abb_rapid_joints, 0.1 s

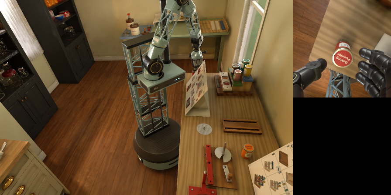R joints -81 24 16 132 -14 26 125, 16 467 129, 0 0 -100, 96 -29 0, 66, tips 0 -44 176, 30 43 178, 0 44 179, -30 43 179. Torso joints 580. Base. Camera 1201 -566 1084, -71 29 -64, 47 87 -12
MoveAbsJ [-81.3,23.5,15.9,131.9,-13.8,26.2,124.9], vmax, fine, tool0;
g_MoveTo 65.6;
Set_thumb [0.0,-44.5,175.9];
Set_index [30.3,43.2,178.3];
Set_middle [0.0,44.5,178.6];
Set_ring [-30.3,42.7,178.5];
Set_torso [580.2];
Set_base [0.0,0.0,0.0];

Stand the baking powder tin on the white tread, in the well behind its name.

MoveAbsJ [-82.6,25.5,14.5,132.0,-14.9,24.0,126.0], vmax, fine, tool0;
g_MoveTo 72.9;
Set_thumb [0.0,-49.3,175.8];
Set_index [30.3,47.0,178.3];
Set_middle [0.0,47.1,178.5];
Set_ring [-30.3,46.8,177.9];
Set_base [0.2,0.0,0.0];
